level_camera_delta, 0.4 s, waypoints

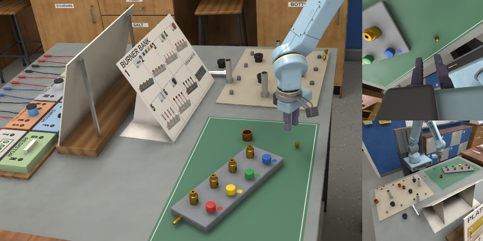R 216 759 1171, 0 100 0, 75 0 66, 22. Base. Camera 860, -6 52 85, 99 11 0

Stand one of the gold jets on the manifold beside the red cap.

R521542521500501500500 B500500500
